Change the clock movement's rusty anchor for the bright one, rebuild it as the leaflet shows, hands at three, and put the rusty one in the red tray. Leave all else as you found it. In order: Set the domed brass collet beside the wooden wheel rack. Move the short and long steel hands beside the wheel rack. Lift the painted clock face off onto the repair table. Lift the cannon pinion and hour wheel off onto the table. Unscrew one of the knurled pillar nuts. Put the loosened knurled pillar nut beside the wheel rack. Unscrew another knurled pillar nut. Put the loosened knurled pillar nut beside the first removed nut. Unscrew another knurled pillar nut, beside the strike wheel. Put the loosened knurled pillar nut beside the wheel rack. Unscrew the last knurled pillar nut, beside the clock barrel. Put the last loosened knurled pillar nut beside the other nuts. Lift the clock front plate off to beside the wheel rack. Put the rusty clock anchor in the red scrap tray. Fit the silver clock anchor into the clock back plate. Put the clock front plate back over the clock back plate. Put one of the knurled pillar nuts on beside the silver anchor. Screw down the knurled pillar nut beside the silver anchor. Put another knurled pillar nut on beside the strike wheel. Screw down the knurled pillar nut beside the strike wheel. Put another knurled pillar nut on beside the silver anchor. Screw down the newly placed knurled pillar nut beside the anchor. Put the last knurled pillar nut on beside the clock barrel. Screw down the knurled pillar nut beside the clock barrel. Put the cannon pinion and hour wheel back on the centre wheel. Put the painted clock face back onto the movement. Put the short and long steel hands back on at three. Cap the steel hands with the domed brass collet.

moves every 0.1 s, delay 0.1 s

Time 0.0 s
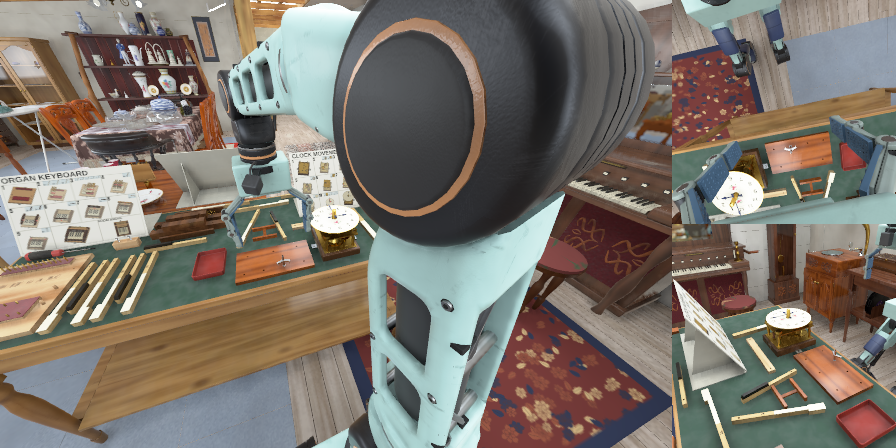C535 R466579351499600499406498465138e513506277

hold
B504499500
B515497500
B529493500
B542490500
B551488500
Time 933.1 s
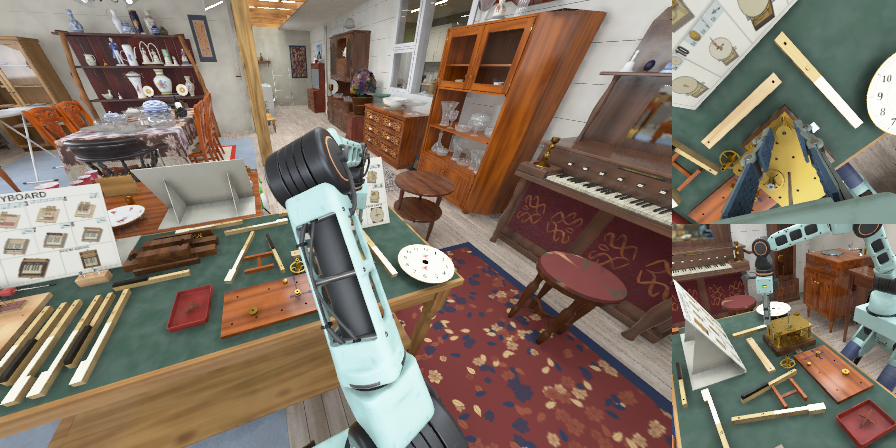C535 R511621405501600500599499483037e491531322

R500500500500481500500
R500500500500473500500
R501500500500470500500
R500500500500470500500
R500500500500469500500
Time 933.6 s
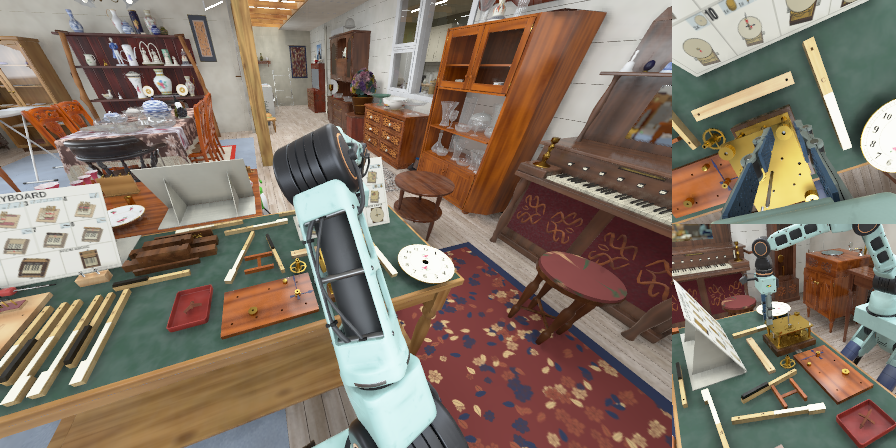C535 R511621405501600500597499525037e494529322

R500500500500469500500
R500500500500470500500
R500499500501470501500
R500499500501470501500
R500500500500471500500
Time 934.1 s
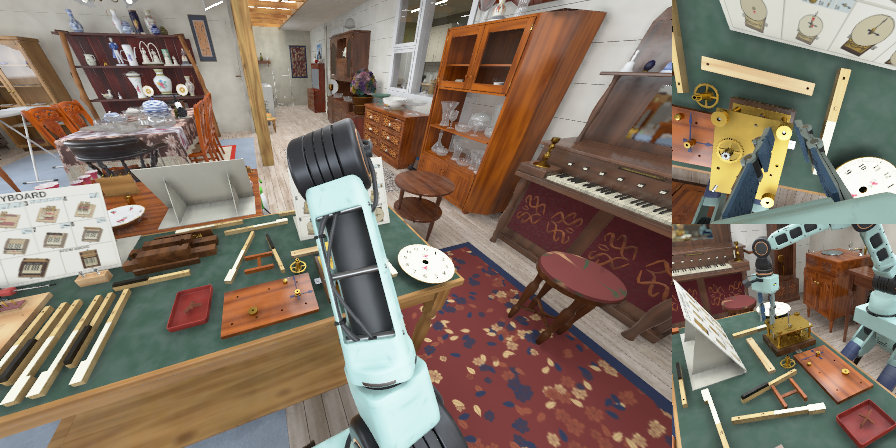C535 R511621404500600501571499571037e498527322

R500501501500470500500
R500500500500469500500
R500499500500470500500
R499500500500470500500
R500500500500470500500
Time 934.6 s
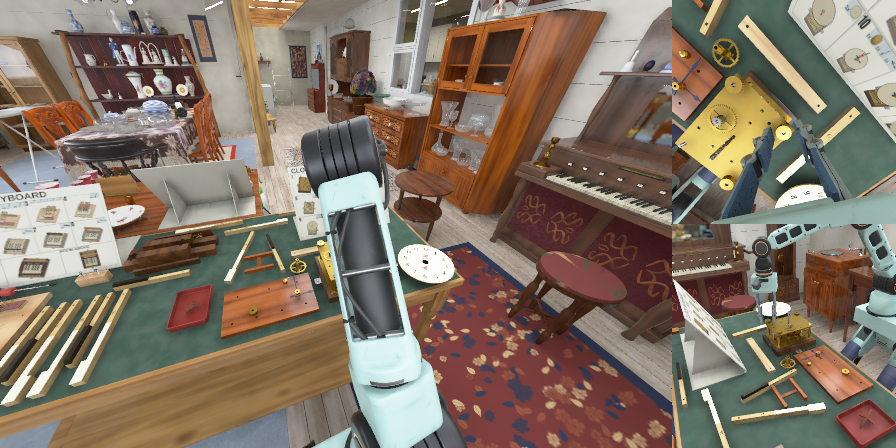C535 R511621404500600501520499598037e502526322

R500500499500470500500
R500500499500470500500
R501500500500470500500
R500500501500470500500
R500500500500470500500
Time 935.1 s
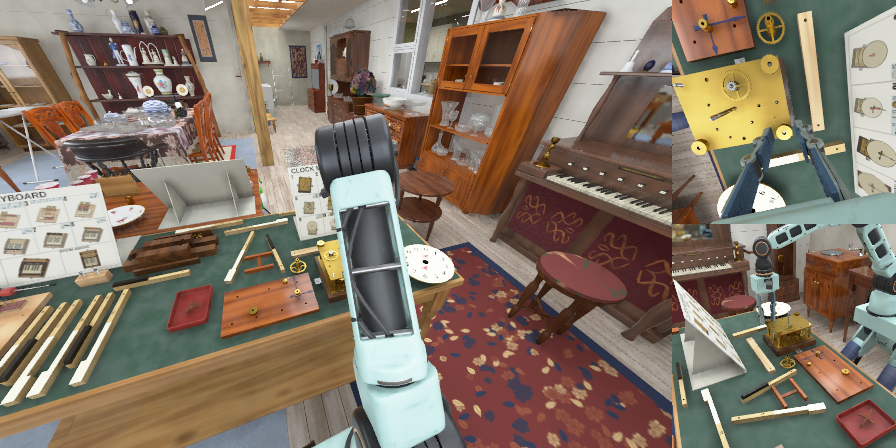C535 R512621404499600501464499593037e506525322

R500500500500470501500
R501500500500470500500
R500500501500470500500
R499500500500469500500
R500500500500469500500
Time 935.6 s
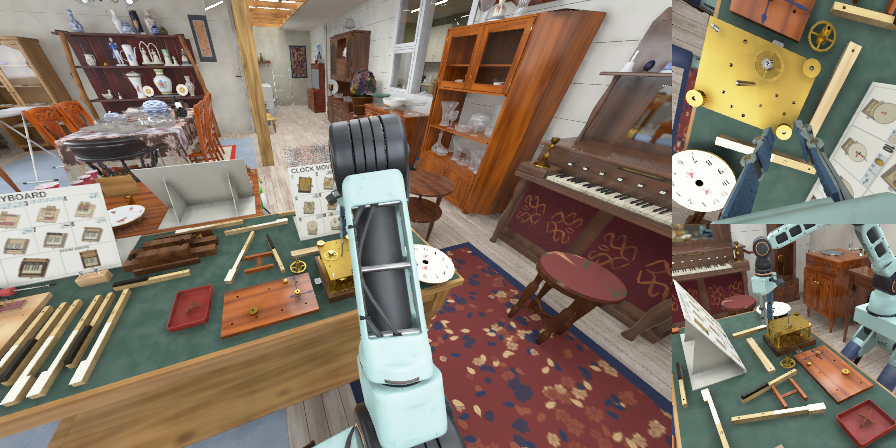C535 R512621405499600500415499553037e509525322

R500500500500470500500
R500500500500478500500
R501500500500490500500
hold
hold
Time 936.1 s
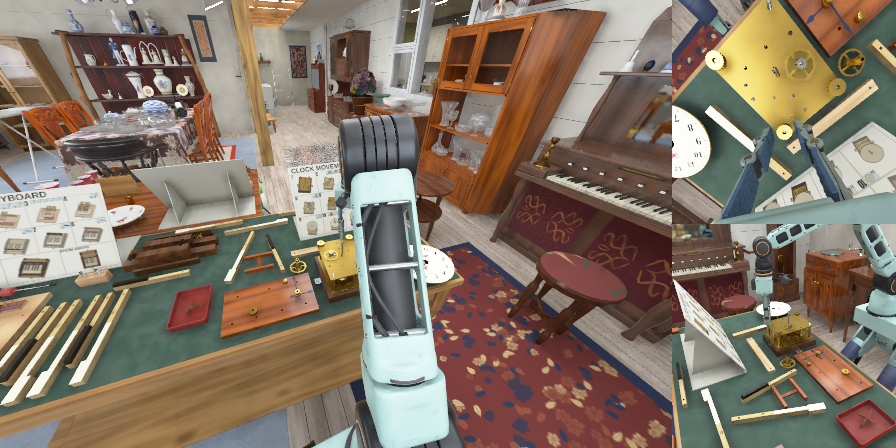C535 R513621405499600500401499517037e512525322

R499500500500500500500
hold
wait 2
R500500500500500500463
hold
hold
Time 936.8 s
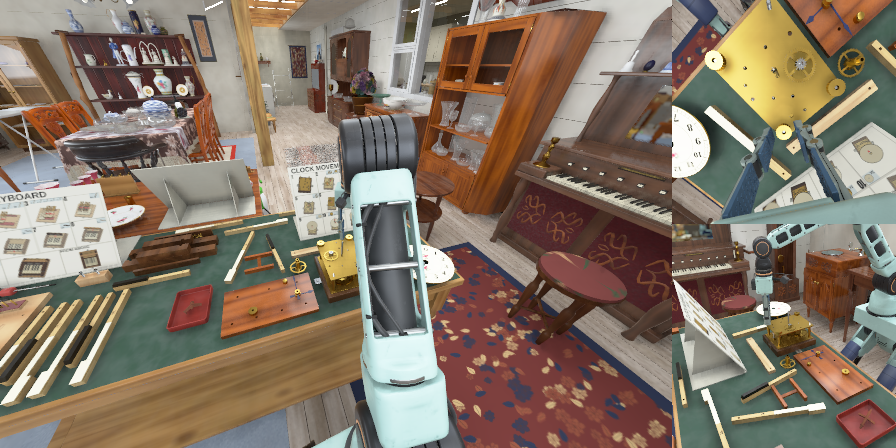C535 R512621405499600500401499517032e512525322

hold
hold
hold
hold
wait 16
R500500500500504500500
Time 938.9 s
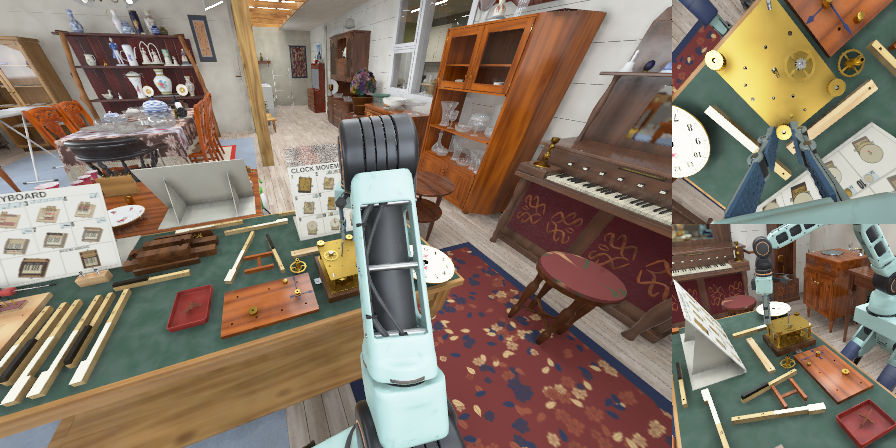C535 R512621405499600500401499517023e512525322

R500500500500510500500
R500500500500514500500
R500500500500515500500
R500500500500515500500
R500500500500515500500
